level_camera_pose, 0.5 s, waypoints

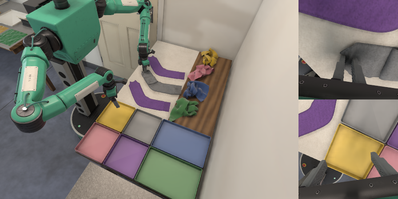R -193 832 654, 17 98 3, 17 0 -98, 100. L -38 999 1080, 3 100 -7, 42 -8 -90, 15. Base. Camera 1013, 0 79 61, 100 0 0
R452708414517598503517500402100 L491750520503600493542492410015 B500500500

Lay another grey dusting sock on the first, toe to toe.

R452708413517598503517500402100 L491751518504600492542491410006
